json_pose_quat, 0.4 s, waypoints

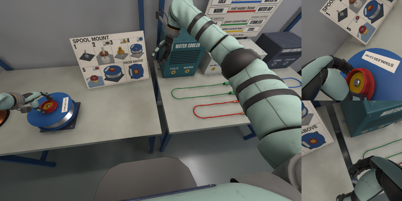R 589 -107 264, -32 72 -62, 24 -57 -79, 50, tips 13 8 105, 20 71 105, 5 71 106. L 480 445 124, 0 0 -100, -99 11 0, 52, tips 13 -9 104, 20 -74 106, 5 -74 106. Base. Camera 119 -8 609, 56 -9 -83, -14 -99 1
{"right": {"position": [0.589, -0.107, 0.264], "rotation": [0.428, -0.880, -0.183, 0.091], "gripper": 0.050, "thumb": [0.013, 0.008, 0.105], "index": [0.020, 0.071, 0.105], "middle": [0.005, 0.071, 0.106]}, "left": {"position": [0.480, 0.445, 0.124], "rotation": [0.001, 0.669, -0.744, 0.000], "gripper": 0.052, "thumb": [0.013, -0.009, 0.104], "index": [0.020, -0.074, 0.106], "middle": [0.005, -0.074, 0.106]}, "base": [0.000, 0.000, 0.000]}

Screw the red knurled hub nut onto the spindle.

{"right": {"position": [0.588, -0.107, 0.265], "gripper": 0.049, "thumb": [0.013, 0.009, 0.105], "middle": [0.005, 0.070, 0.106]}, "left": {"position": [0.481, 0.445, 0.130], "rotation": [0.003, 0.772, -0.635, 0.000], "gripper": 0.055, "thumb": [0.013, -0.007, 0.105], "index": [0.020, -0.075, 0.106], "middle": [0.005, -0.075, 0.106]}}
